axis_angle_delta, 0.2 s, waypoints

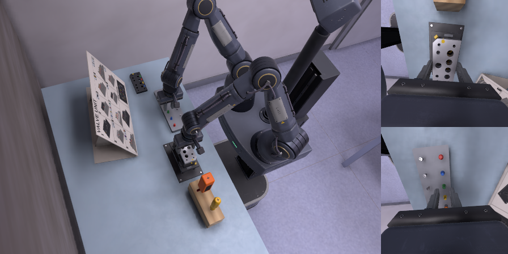R 377 -241 72, 0 0 -100, 100 -2 0, 26. L 405 9 123, 0 0 -100, 100 -2 0, 58. Base. Camera 773 490 1349, -30 -40 -86, -90 42 12

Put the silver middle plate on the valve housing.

right position: 0.0 0.0 0.0; gripper: 2.6
left position: 0.0 0.0 -0.1; gripper: 4.4
base: 0.0 0.0 0.0
